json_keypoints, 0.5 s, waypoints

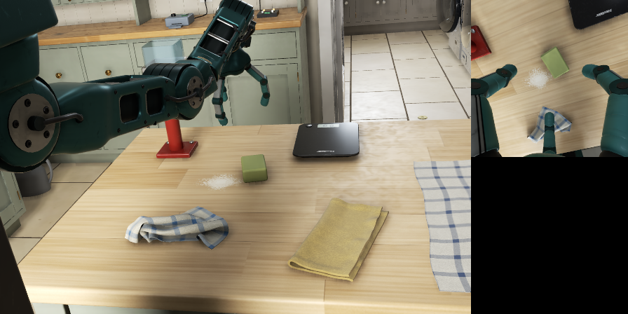R 744 -107 1071, 18 -3 -98, -74 -66 -11, 110, tips 0 -63 153, 55 32 152, -55 32 152. Camera -380 -378 1466, 88 23 -41, 20 -97 -11
{"arm": {"points": [722.2, -103.2, 1189.3, 791.9, -64.5, 1078.7, 695.7, -150.1, 1064.0], "thumb": [0.0, -63.0, 152.7], "index": [54.6, 31.5, 152.2], "middle": [-54.9, 31.7, 152.3]}}

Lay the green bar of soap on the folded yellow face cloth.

{"arm": {"points": [725.2, -104.7, 1059.5, 794.2, -65.8, 948.3, 697.4, -151.7, 934.4], "thumb": [0.0, -63.1, 152.6], "index": [54.9, 31.7, 152.1], "middle": [-55.2, 31.8, 152.3]}}
